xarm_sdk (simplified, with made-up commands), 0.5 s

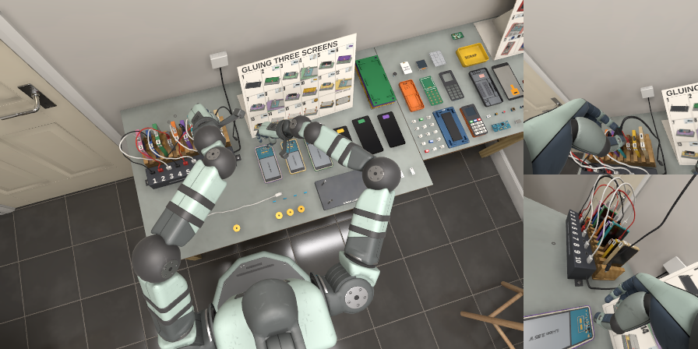R 584 -149 116, -12 13 -98, 74 67 -1, 11, tips 13 23 105, 13 56 105, 5 37 62, -8 34 55. L 600 1 382, 22 -36 -91, -85 -53 0, 4, tips 11 -27 105, 13 -51 106, 6 -38 53, -8 -36 47. Base. Camera 185 6 1253, 25 -10 -96, -28 -96 2
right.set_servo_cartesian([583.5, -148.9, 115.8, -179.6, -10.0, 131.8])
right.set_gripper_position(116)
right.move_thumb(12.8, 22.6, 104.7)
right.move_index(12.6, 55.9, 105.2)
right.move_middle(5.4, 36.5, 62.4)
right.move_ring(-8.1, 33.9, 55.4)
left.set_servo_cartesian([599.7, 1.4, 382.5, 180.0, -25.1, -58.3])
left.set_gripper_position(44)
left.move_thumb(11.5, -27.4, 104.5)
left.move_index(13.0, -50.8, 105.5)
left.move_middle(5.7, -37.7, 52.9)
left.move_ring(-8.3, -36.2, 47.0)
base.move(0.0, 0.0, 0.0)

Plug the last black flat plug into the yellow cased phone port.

right.set_servo_cartesian([600.4, -126.8, 112.6, -175.4, -13.1, 123.6])
right.set_gripper_position(115)
right.move_thumb(12.5, 23.2, 104.3)
right.move_index(12.7, 55.2, 105.5)
right.move_middle(5.4, 36.4, 62.6)
right.move_ring(-8.1, 33.9, 55.6)
left.set_gripper_position(0)
left.move_thumb(12.7, -37.2, 101.6)
left.move_index(14.4, -41.4, 102.5)
left.move_middle(5.7, -37.2, 53.1)
left.move_ring(-8.3, -36.0, 47.1)
base.move(0.0, -0.1, 0.0)
